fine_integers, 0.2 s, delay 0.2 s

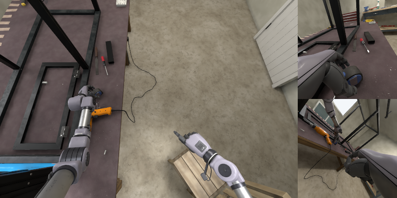R 270 -189 189, 39 13 -91, 61 70 37, 0, tips 33 78 95, 26 110 122, 5 40 64, -11 38 58, -27 36 54. L 602 377 49, 25 -34 -91, -81 -59 0, 62, tips 15 -8 125, 24 -86 125, 5 -85 125, -14 -86 122, -35 -82 111. Base. Camera 216 -1 908, 36 0 -93, -1 -100 0
27008,-18917,18946,10355,25942,3944,0,3308,7815,9502,2642,10985,12159,500,4030,6392,-1126,3778,5843,-2681,3600,5407,60164,37688,4911,25755,-13107,5723,6201,1497,-843,12460,2401,-8556,12540,500,-8534,12543,-1423,-8550,12192,-3540,-8213,11093,0,0,0

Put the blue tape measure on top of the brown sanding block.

26995,-18914,18947,10356,25940,3950,0,3352,7889,9465,2620,10958,12093,500,4000,6347,-1098,3782,5833,-2654,3607,5399,60133,37616,4868,26238,-12360,5867,6203,1503,-839,12457,2425,-8507,12540,500,-8426,12542,-1440,-8441,12192,-3617,-8655,10938,-21,-3,0
